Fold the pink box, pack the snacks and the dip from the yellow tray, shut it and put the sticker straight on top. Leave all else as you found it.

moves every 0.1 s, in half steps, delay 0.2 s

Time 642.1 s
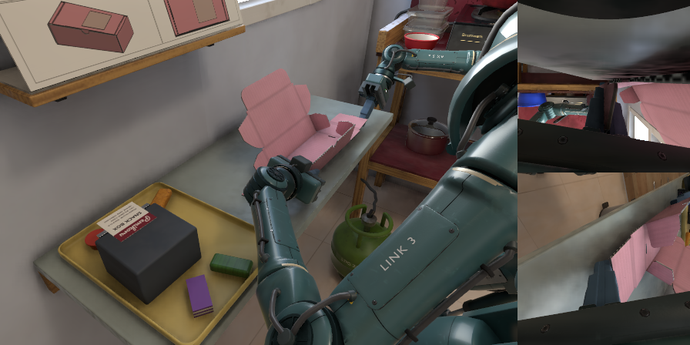C535 R569614470452567443457425449000e664574473 L528612410551539577423481561003e511586294

R496482493 L501510502495500503500
R495482494 L501508502495500503500
R494480494e498490506 L499508502497500503500
R492480491 L500508500497500503500
R492478491502500499500 L500506500495500503500
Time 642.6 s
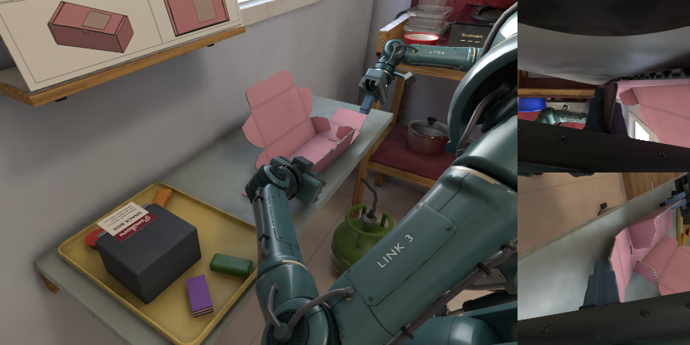C535 R567609468452567443457425449000e664573473 L528614411550542575424481562003e511585295

R491478489
R489476488503500497500
R488476486506500495500
R486476483506498495500
R488480484506498494500
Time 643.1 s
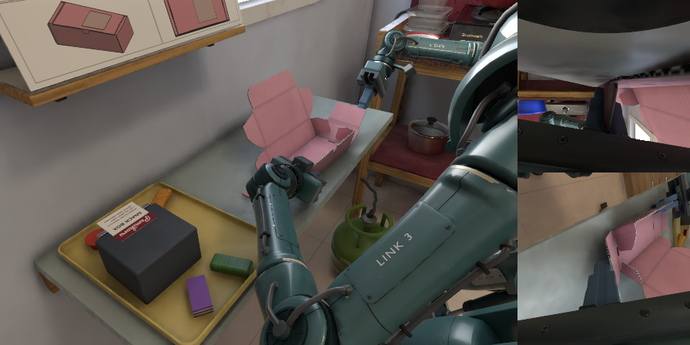C535 R565603465454569444456428447000e663571475 L528614411550544575424481562003e510585295

R486482485509500492500
R486482485511500491500
R484482483511500491500
R484484483514500490500 L501504498
R484486483514500488500 L501506498496500499500
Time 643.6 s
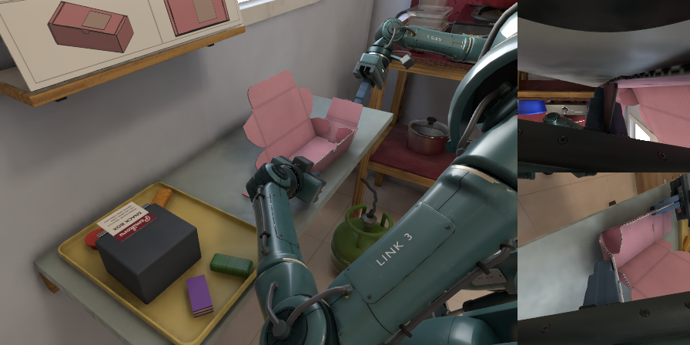C535 R561598461459576450452435441000e658570477 L528614411550544575424481562003e510585295

R484488483514500490500 L501506498493500496500
R484490483514500490500 L501506498490500493500
R486492483514500488500 L501504498488500490500
R485492481514500488500 L501506498489500488500
R483494480514500488500 L501506498489500488500
